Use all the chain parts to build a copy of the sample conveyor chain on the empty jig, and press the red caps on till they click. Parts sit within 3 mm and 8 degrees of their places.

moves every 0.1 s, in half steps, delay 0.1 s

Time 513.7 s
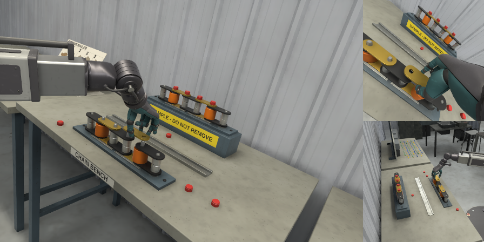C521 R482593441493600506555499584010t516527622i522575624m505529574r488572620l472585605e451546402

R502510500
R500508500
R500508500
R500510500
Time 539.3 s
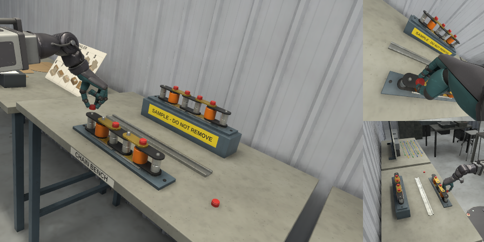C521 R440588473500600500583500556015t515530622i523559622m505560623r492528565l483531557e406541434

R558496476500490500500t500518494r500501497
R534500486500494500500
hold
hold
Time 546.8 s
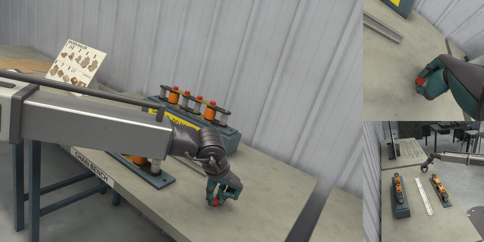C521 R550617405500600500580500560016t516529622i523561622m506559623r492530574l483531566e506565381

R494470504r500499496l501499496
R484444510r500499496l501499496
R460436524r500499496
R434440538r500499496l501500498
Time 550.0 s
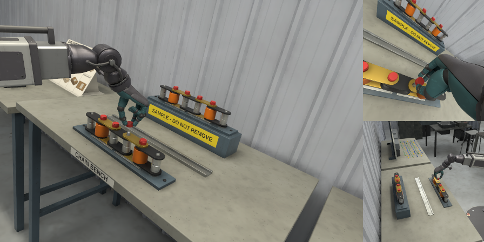C521 R475588448500600500580500560016t515529622i524561622m506559623r492529564l483531556e435541413

hold
hold
R504514498
R504524498
R504522500
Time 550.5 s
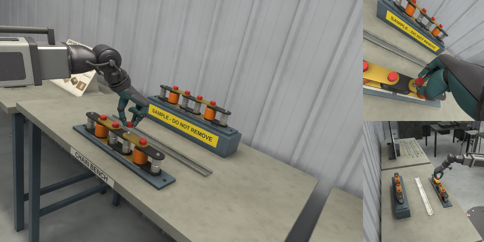C521 R475590448500600500580500560016t515529622i524561622m506559623r492529564l483531556e435543413

R502516500
R502514500
R502514500
R502516500
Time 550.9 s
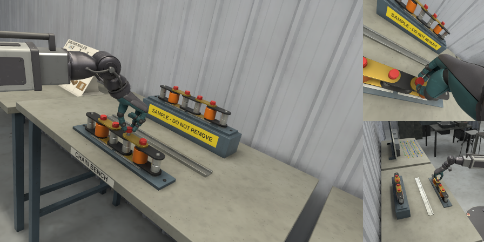C521 R475593448500600500580500560016t515529622i524561622m506559623r492529564l483531556e435546413

R502516500
R502514500
R500514500
hold
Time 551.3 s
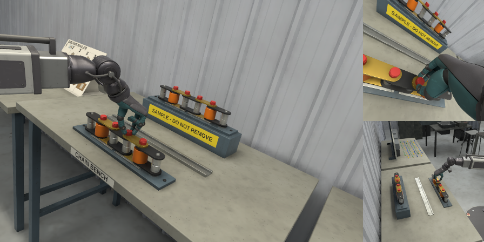C521 R475596448500600500580500560016t515529622i524561622m506559623r492529564l483531556e435548413

hold
R502510502
hold
R502508500t502513496i498494498m500492497
R502502500t501505499i499498500m500498499
R500490500t500500499i500501500m500501500r500499500
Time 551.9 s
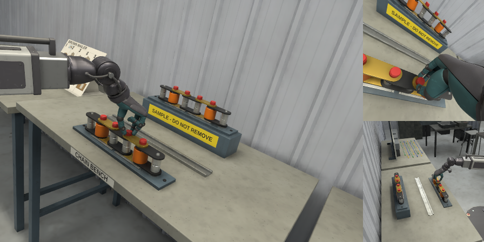C521 R475596448500600500580500560016t515529622i524561622m506559623r492529564l483531556e436548413

R490464494t500499500r499500500
R482436486i500501500m500500499r500501500
R476418480t500498501i500502500m500502500r500501501l500500502
R474414480t500495500i500507500m500510500r500500505l500499505
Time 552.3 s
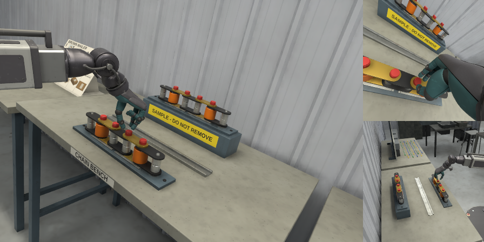C521 R473586446500600500580500560018t515528621i524562623m506560623r492529564l483531556e432538411

R476420482t500492500i500511500m500513500r500499507l500501507
R480434484t500490500i500512500m500514500r499501509l500501510
R490462490t500489500i500512500m500512500
R498488498t500488500i500512500m500511500r499502505l500501505
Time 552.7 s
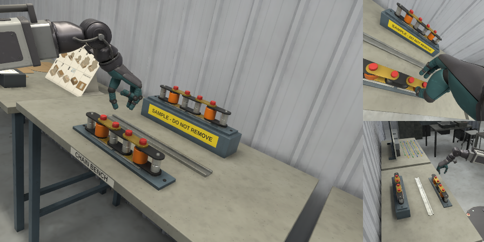C521 R467570442500600500580499560040t515520622i524574623m506574623r492529573l482531565e428527408

Rt500488500i500512500m500511500r500501503
Rt500488500i500512499m500511500r500501502l500501502
R502500500t500488500i500511499m500512500r500501502l500501502
Rt500489500i500510498m500511500l500501503
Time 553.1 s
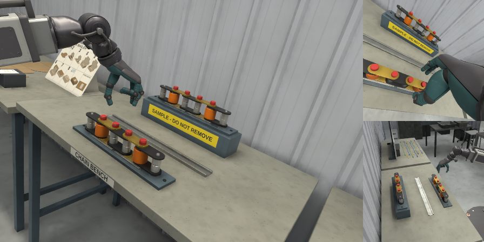C521 R467570442500600500580500560068t515505622i524589623m506588623r491531577l482532568e428527408

Rt500493500l500500502
Rt500497500
hold
hold
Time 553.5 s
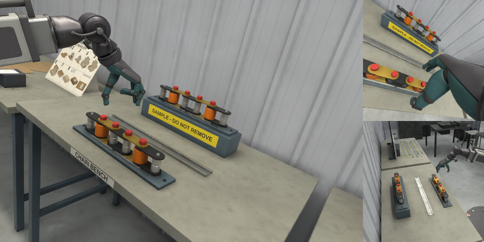C521 R467570442500600500580500560085t515497622i524597621m506597623r491532579l482532570e428527408

hold
hold
hold
hold
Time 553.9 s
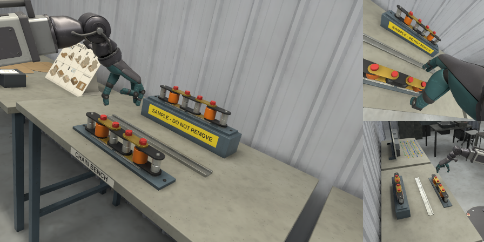C521 R467570442500600500580500560085t515497622i524597621m506597623r491532579l482532570e428527408

hold
hold
hold
hold
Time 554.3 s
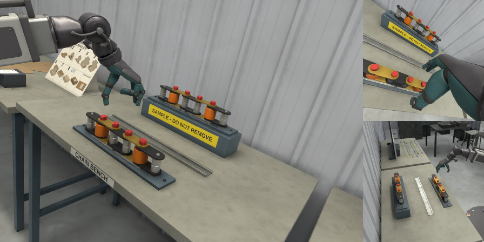C521 R467570442500600500580500560085t515497622i524597621m506597623r491532579l482532570e428527408

done
